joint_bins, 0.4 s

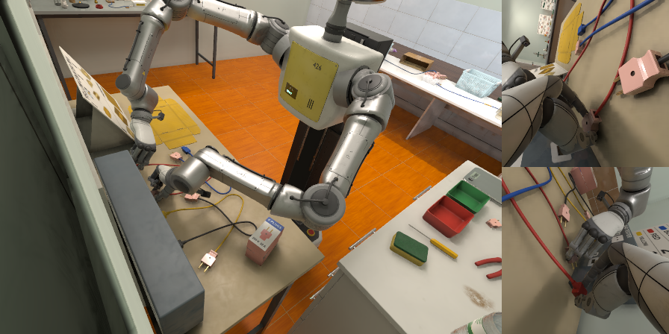R joints 101 45 -126 84 -143 -15 -154, 712 -111 64, 55 11 -83, -6 99 9, 6, tips 16 35 134, 17 66 135, 7 48 68, -11 46 60. L joints 54 35 -60 95 73 -43 -62, 692 -8 16, 54 -20 -82, 34 94 0, 14, tips 15 -30 134, 18 -72 135, 7 -48 76, -11 -43 68. Torso joints 682. Base. Camera 834 571 686, -50 -54 -67, -81 57 14

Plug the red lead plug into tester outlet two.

128 128 128 128 128 128 128 0 128 128 128 128 128 128 128 128 128 128 128 128 129 132 130 140 122 124 141 0 128 129 129 128 128 128 128 128 126 128 127 125 128 128 128 128
